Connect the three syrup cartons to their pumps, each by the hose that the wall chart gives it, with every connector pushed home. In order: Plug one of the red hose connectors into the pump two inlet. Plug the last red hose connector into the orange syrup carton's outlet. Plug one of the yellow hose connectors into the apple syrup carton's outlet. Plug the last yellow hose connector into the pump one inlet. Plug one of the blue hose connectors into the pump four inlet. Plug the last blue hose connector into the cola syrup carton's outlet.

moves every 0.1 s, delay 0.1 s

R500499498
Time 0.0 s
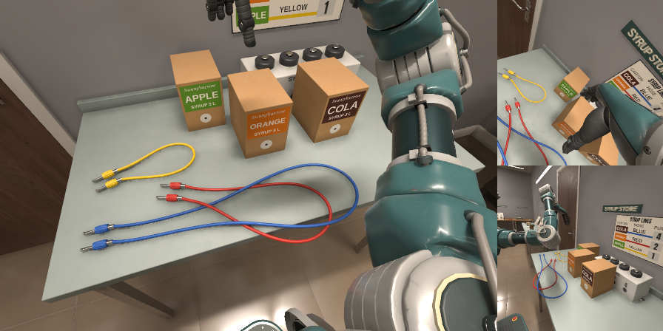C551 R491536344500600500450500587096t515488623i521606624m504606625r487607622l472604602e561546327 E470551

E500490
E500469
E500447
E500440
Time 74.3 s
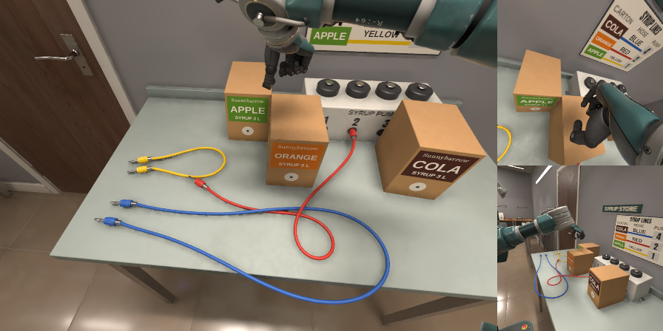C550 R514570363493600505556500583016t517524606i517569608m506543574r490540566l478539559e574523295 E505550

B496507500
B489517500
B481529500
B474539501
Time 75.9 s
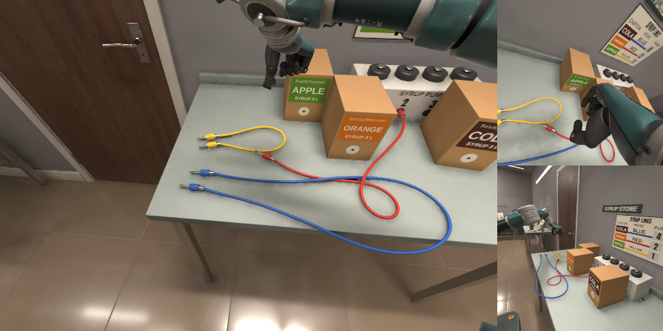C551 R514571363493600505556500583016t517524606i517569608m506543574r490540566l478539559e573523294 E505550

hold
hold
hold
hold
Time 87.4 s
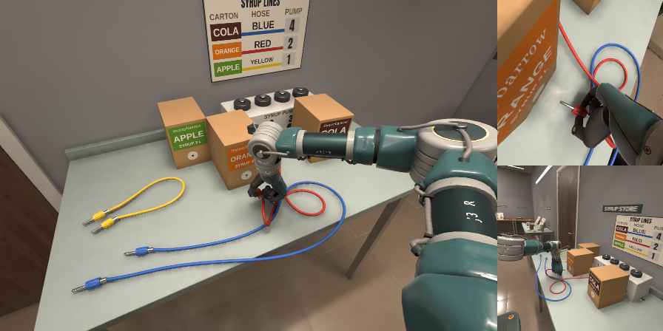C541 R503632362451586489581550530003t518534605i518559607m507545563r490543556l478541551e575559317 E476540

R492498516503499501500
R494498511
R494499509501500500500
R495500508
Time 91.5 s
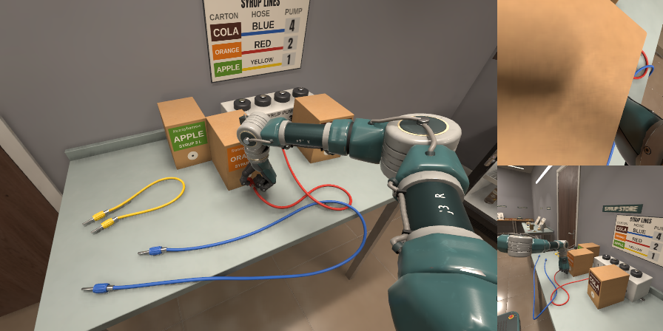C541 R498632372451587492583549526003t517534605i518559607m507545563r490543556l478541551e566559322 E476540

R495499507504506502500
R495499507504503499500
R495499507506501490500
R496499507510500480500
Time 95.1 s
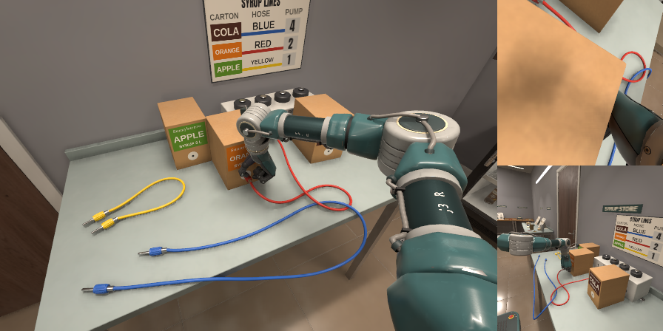C541 R500624375450586493582550527009t519529607i518561606m507545563r490543556l478541551e568557321 E476540

R505449497501492498500i499508501m500500506r500498506l500498505
R501447498501491497500t498498499m500500506r500499504e500479498
R496449497501488496500t499500499m500500506r500497504e495477499
R491452496501485496500m500499505r500499505l501500502
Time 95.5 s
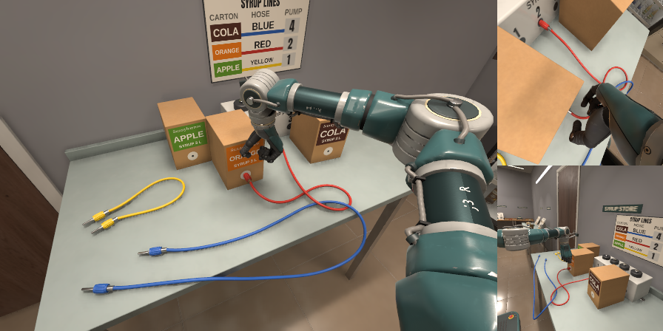C541 R501602374455588488580546539017t517524607i517569607m507544571r490541561l478539556e569547319 E476540

R487461494502483496500
R484470491503482496500l501500502
R482479489503482496500l500500502
R481483488503482497500r500500501
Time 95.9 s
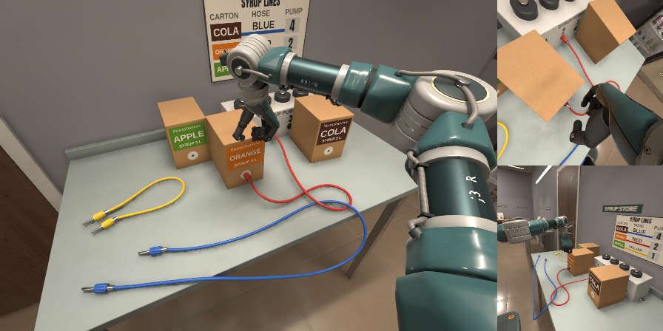C541 R495589371464591480569540560017t517524606i517569607m507544574r490540565l479539558e565541320 E476540

R480487487503482497500
R480488487504482497500m500500501
R480491487504482497500
R479493487504482498500
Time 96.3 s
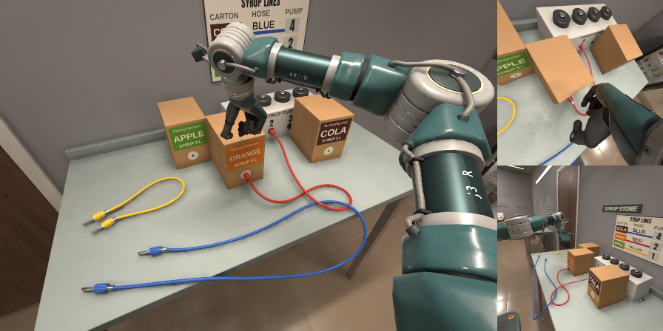C541 R488584366475594477552534578017t517524606i517569607m507544574r490540566l478539559e561539321 E476540

R478494487504482498500
R477494487504482498500
R478494487504482499500
R480495487505482499500
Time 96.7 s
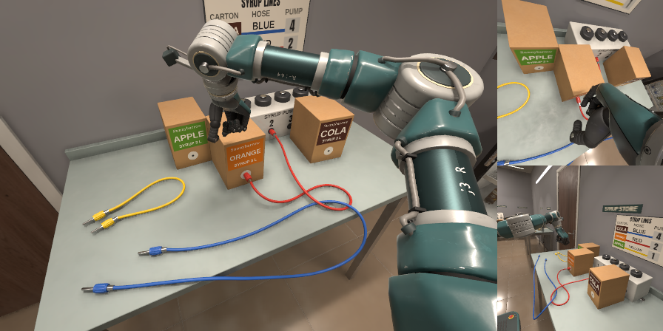C541 R479582361483596477530528591017t517524606i517569607m507544575r490540566l478539559e558537321 E476540

R481495487505482499500e495495500
R480495486505482499500
R479496486504482500500
R479497486504482500500
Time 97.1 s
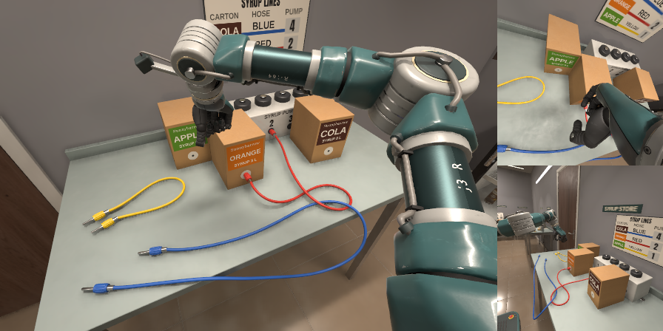C541 R471580356490597480505521598017t517524606i517569607m507544575r490540566l478539559e555536322 E476540

R480496486505482500500
R479495486505482501500
R479495486505482501500
R479495486504482501500
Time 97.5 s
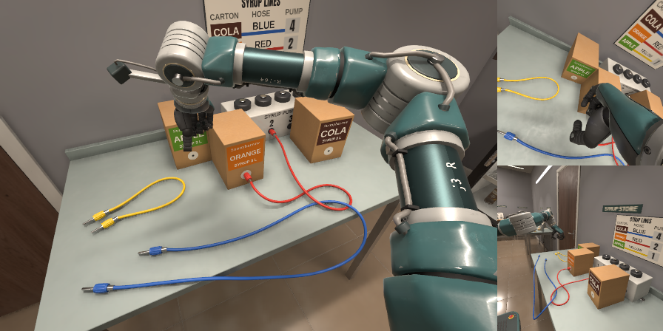C541 R462579351495599485479514597017t517524606i517569607m507544575r490540566l478539559e553535322 E476540

R480495486504482502500
R480495486504483502500
R480494485505483502500
R480494485504482503500
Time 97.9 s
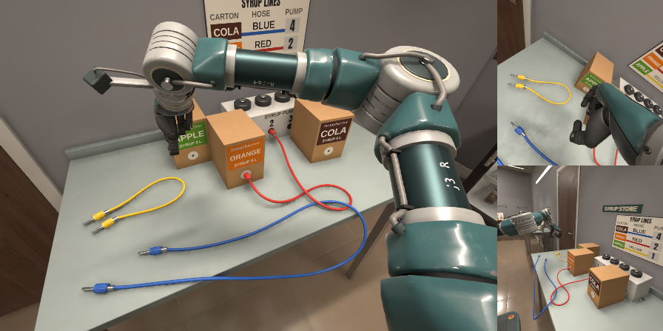C541 R454577346496599490455507589017t517524606i517569607m507544575r490540566l478539559e550536323 E476540

R481494486504482503500
R483494487503484503500
R486495489503488502500
R490497492502492502500
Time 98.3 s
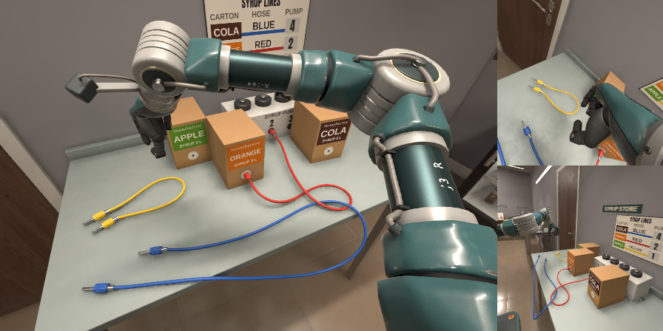C541 R447574342494600494435501576017t517524606i517569607m507544575r490540566l478539559e549537323 E476540

R495499495501495501500
hold
hold
hold
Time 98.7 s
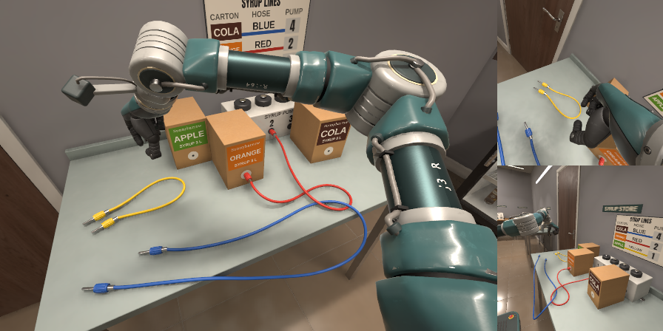C541 R446574341494600494432500573017t517524606i517569607m507544575r490540566l478539559e549537324 E476540

B504506500
B511516500
B519529500
B526539500
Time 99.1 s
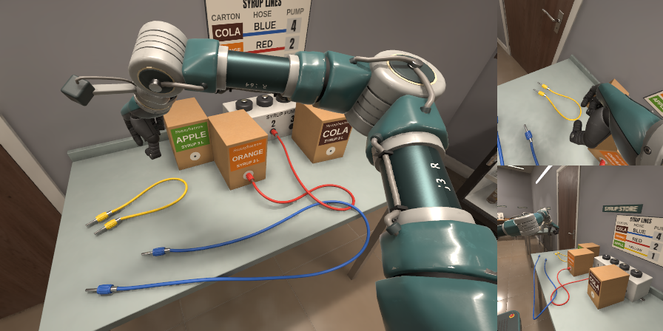C541 R445574341493600494432500573017t517524606i517569607m507544575r490540566l478539559e546537324 E476540

B531547500
B533552500
B534553500
B533551500
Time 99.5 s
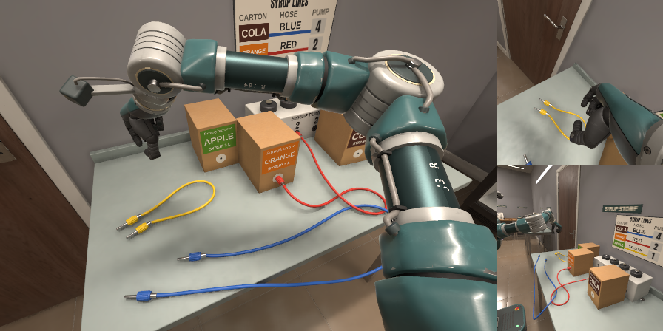C541 R446574341494600494432500573017t517524606i517569607m507544575r490540566l478539559e548537324 E476540

B530546500
B525538500
B519528499
B511517499
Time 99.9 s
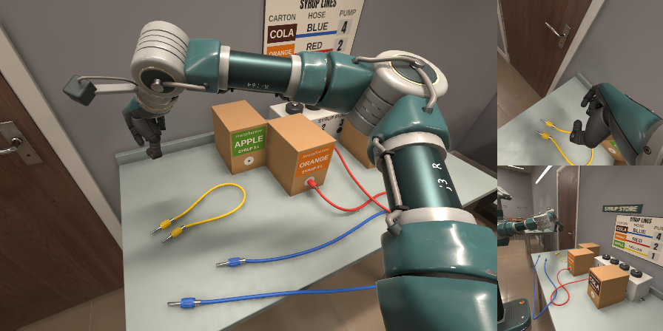C541 R447574341494600494432500573017t517524606i517569607m507544575r490540566l478539559e550537323 E476540

hold
hold
hold
hold
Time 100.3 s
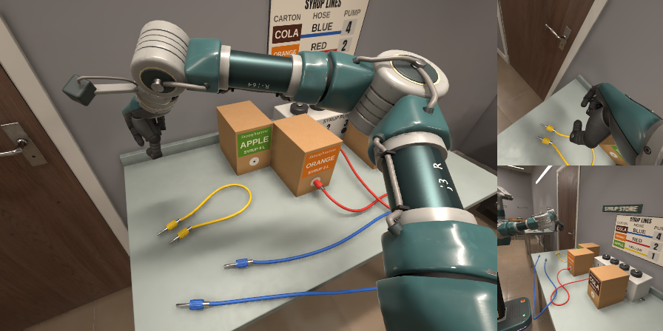C541 R446574341493600494432500573017t517524606i517569607m507544575r490540566l478539559e549537324 E476540

hold
hold
hold
hold
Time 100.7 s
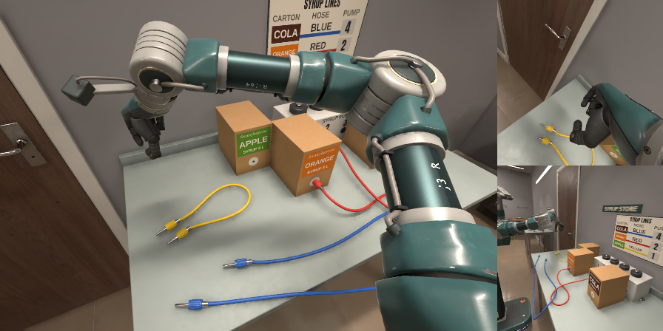C541 R446574341494600494432500573017t517524606i517569607m507544575r490540566l478539559e549537324 E476540

R500511498
R500523498
R499537498
R498544498
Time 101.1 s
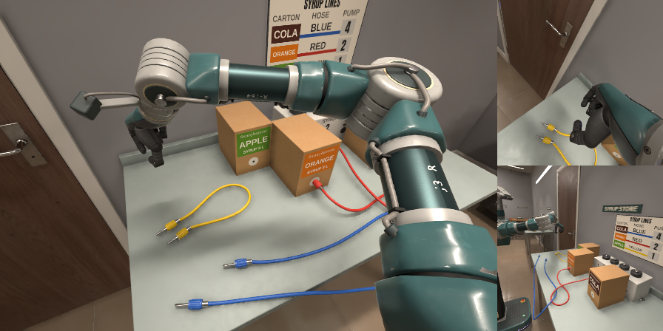C541 R446583341494600494432500573017t517524606i517569607m507544575r490540566l478539559e549541325 E476540

R498549498
R498550499
R497551499
R497551499
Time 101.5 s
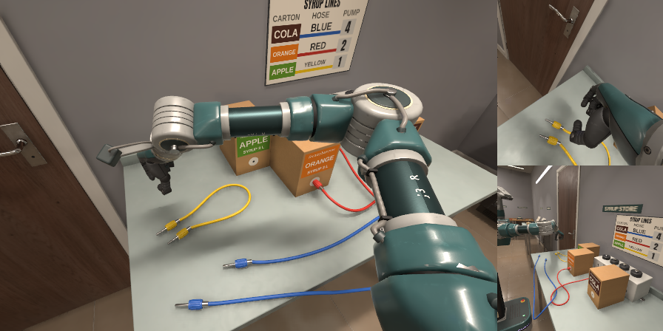C541 R445604341494600494432500573017t517524606i517569607m507544575r490540566l478539559e548552326 E476540

R498549499500501500500e497521502
R500545498
R500536498
R500526498
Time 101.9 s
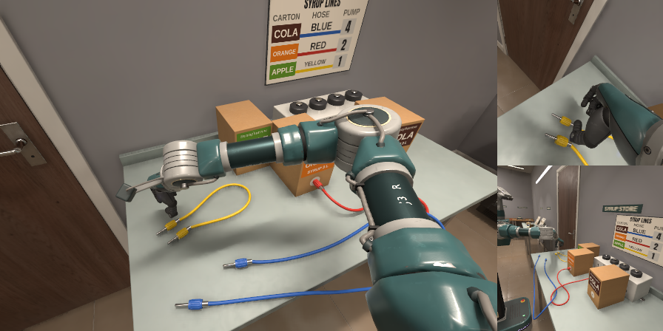C541 R445623340494600494433501574017t517524606i517569607m507544575r490540566l478539559e547560327 E476540

R500513498
R500504499
hold
hold
R495502504500499500500t499497500i499503500
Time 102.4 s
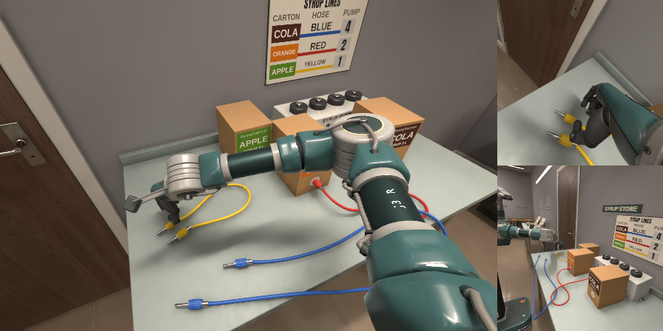C541 R445627341494600494433500574017t517524606i517569607m507544575r490540566l478539559e547562327 E476540

R491506509500498500500t499492500i499509500
R491510510500497500500t498487508i498514508
R493512508t498485514i498517516
R496514504t499486516i499510516
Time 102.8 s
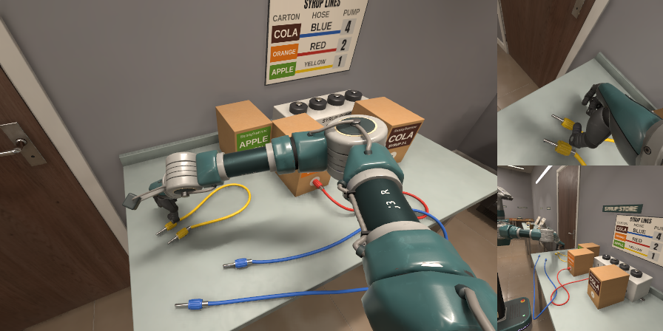C541 R442630344494600494430501572032t516515611i515581612m507544575r490540566l478539559e544564327 E476540

R498514500t501492510
R504511493t502496505i500501503
R510507488i500502501
R513503485501500500500t499499500
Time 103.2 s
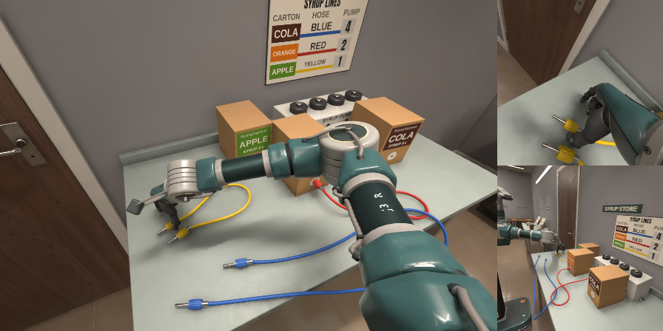C541 R443635343494600493430500572047t516504624i515589625m507544575r490540566l478539559e545567327 E476540

R512501485t499499500
R508500490
hold
hold
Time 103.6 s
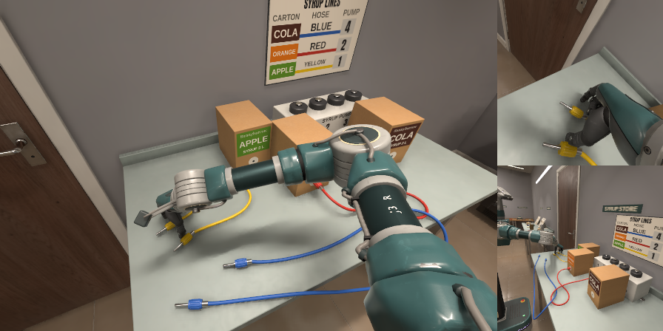C541 R447636339494600494430500572049t516503624i515591625m507544575r490540566l478539559e548567327 E476540

hold
R499500499t500503497i500495493
R498499500t500509490i501489484
R497500501t500512483i501489483
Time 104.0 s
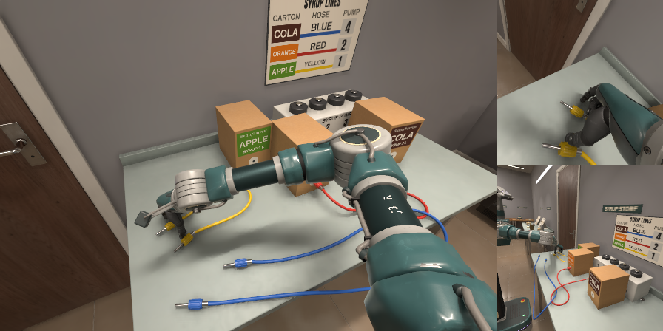C541 R447636339494600494430500572045t516505623i515586622m507544575r490540566l478539559e548567327 E476540

R497500502t500509485i501491488
R497501501t501510491i502490496
R498503501t500505499i500499500
R499505500t500510497i501491497m500500498r500501498l501500499
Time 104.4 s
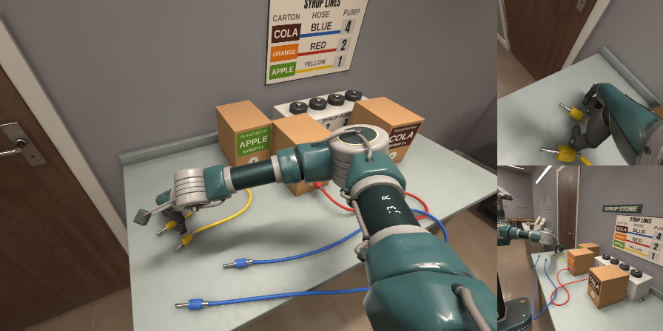C541 R446636340494600494430500572025t516518607i517573608m507544575r490540566l478539559e547568327 E476540

R500507500t500502499i500497500m499500500r500501500l500500501
R500508499t501502499r500500501
R500508498m500500501r500500501l500500501
R499506498t500501500i500497500
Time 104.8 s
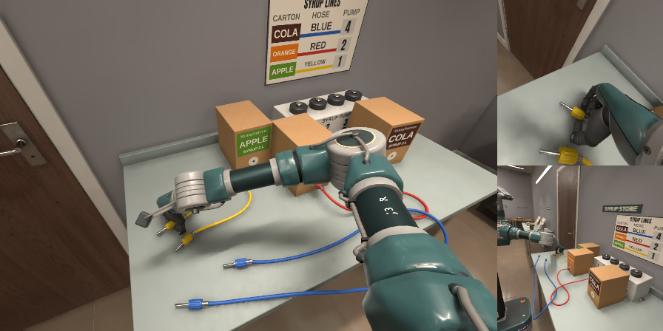C541 R446639341494600494430500572018t517523606i517569608m506544574r490540566l478539560e546569327 E476540

R499504499t501509497i502490496m501500497r500500497l501500498
Rt500501499i500499499m500500499r500499500l501500500
Rt500499501i499504501m500500501
Rr500500501l500500501
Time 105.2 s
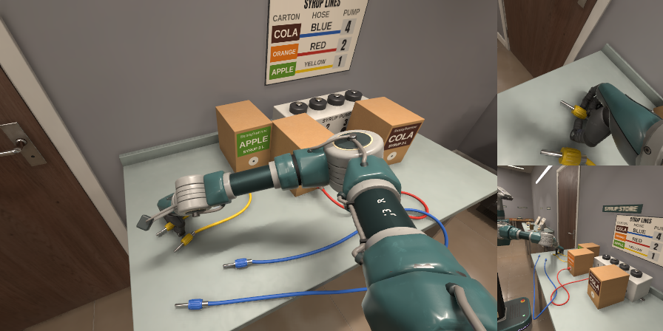C541 R446641341494600494430500572011t517527605i518564606m506544573r490540565l479539559e546570326 E476540

Rt500498501
Rt500501500i500498500
Rt501504500i501495500
hold
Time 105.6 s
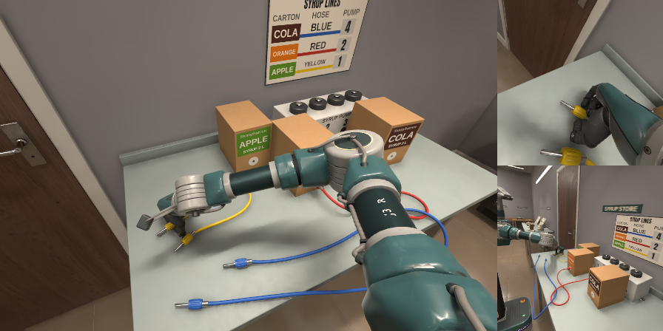C541 R445641341494600494430500572015t517525606i517568607m506544574r490540566l479539560e546570327 E476540

Rt500504500i500495500
Ri500495500
hold
Rt500502500i500495500
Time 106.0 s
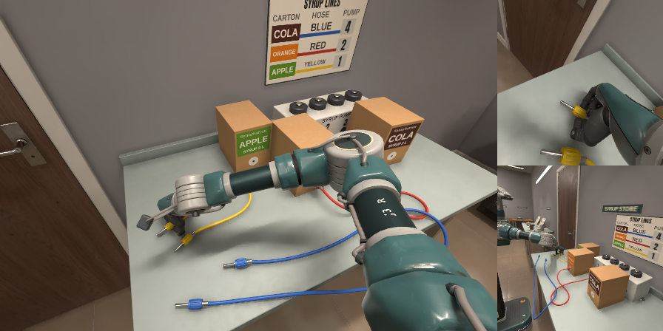C541 R446641341494600494430500572008t517530606i518562607m506544574r490540566l479539560e546570327 E476540

Rt500503500i500495500
Rt500501499i500498499
Rt501510495i502490494m500500497r500500498l500500498
Rt503519490i504483489r500500497
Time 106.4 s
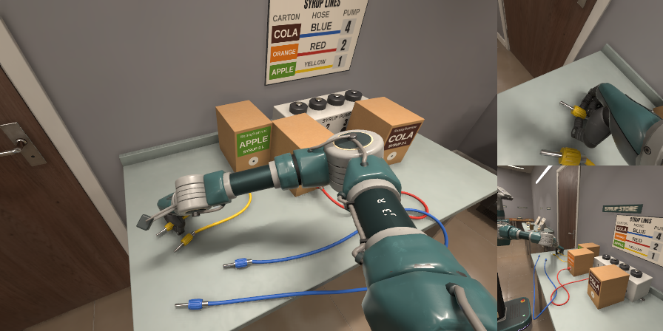C541 R445641341494600494430500572006t517530606i518560608m506544574r490540566l479539560e546570327 E476540

R500499498t503522488i504481487m500500497l501500497
R501489499500503500500i505480488m500500497r500500497
R501478500500508500500t503522489m500500497r500500497l501501497
R504470501499513499500t503521489m500500497
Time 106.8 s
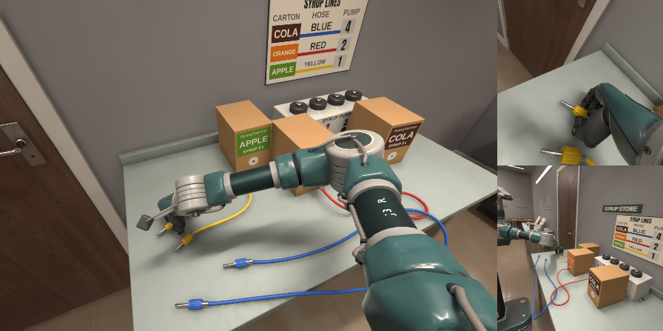C541 R446638341494600494433500574003t518533605i518559607m507544570r490540562l479539556e547568326 E476540

R508469502499517499500t503521488i505479487m500500497r500500497l500500498
R513472504499519499500i505479486m500500497r500500497l500500498
R517477506498519499500
R522483508498519499500m500500497r499501498l500501498
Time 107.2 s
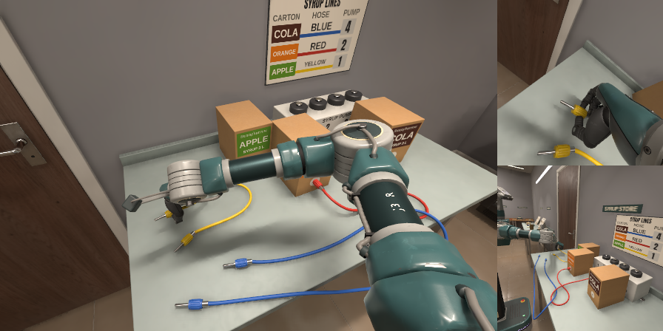C541 R450626343493600494453502588002t518534606i518559607m507544567r491540559l479540553e549563327 E476540

R525488509498519499500
R527492510499520499500
R528495512499520499500m500501498r500501499l500501499e512493498
R529498512498519499500e512494497
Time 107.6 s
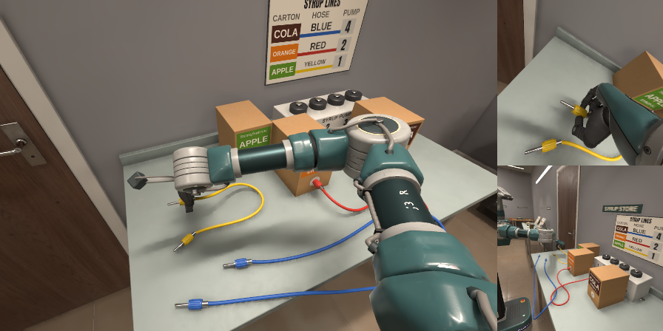C541 R461622347492599494480505598002t518534606i518559607m507544564r490541557l479541552e554561326 E476540

R530499512498519499500e515500496
R530500512498519499500r500501499e514500497
R529500512498519499500e513500496
R529499512499519500500
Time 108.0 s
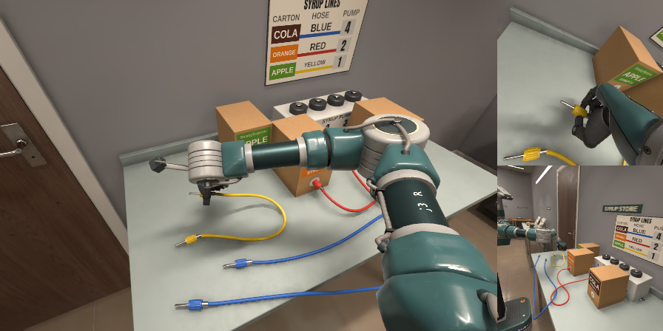C541 R474622353491599493508508599003t518534606i518559607m507545563r490542556l478542551e560560324 E476540

R530499512499519500500
R531500512498519500500
R531499512498519500500
R530500512499520500500
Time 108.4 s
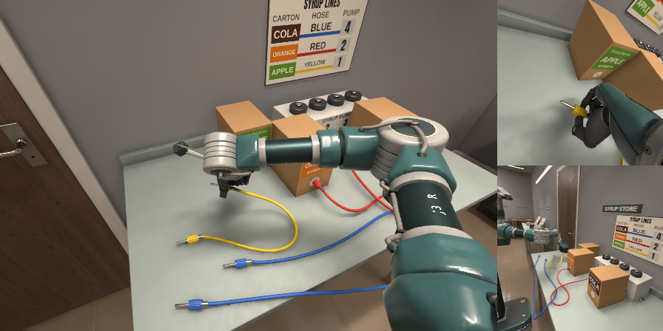C541 R487622359488599493535511593003t518534606i518559607m507545563r490542556l478542551e566561322 E476540

R530500512499520500500
R530500512498519500500
R530499512498519501500
R528500511499519501500
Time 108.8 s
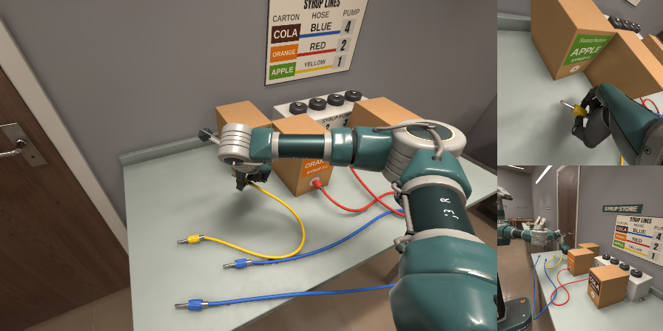C541 R500622364486599495560513579003t518534606i518559607m507545563r490542556l478542551e570561320 E476540

R526502510499519501500
R523504508499519501500
R521506507499519500500
R514510504499519500500
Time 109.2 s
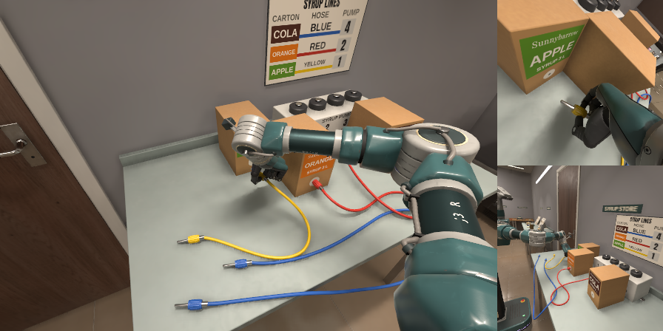C541 R510624369482598497579516559003t518534606i518559607m507545563r490542556l478542551e573563319 E476540

R507515502500518501500
R501518499500513501500
R499518498500508500500
R499512498500504500500
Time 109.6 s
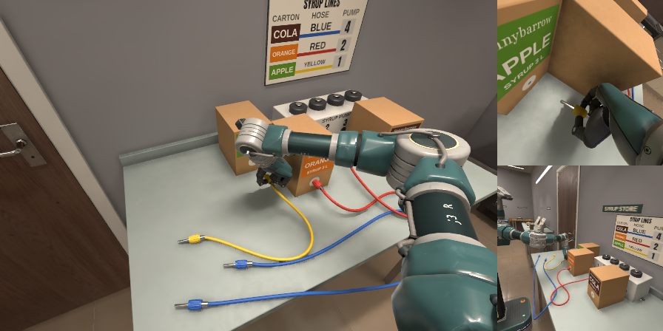C541 R513630370481598501590517539003t518534606i518559607m507545563r490542556l478542551e570566320 E476540

hold
hold
hold
hold
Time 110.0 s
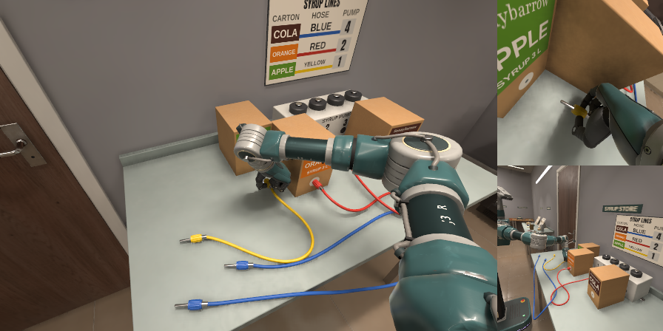C541 R513632370481598501591517537003t518534606i518559607m507545563r490542556l478542551e570567320 E476540

hold
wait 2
R495498508
R491498518500499500500
R489498525
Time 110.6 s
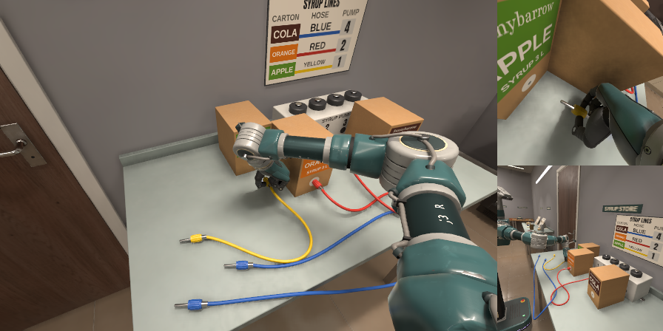C541 R511632374481598501591517538003t518534606i518559607m507545563r490542556l478542551e567567321 E476540

R490499526500499500500e478497509
R492498521
R494497515
R495498511500500500500
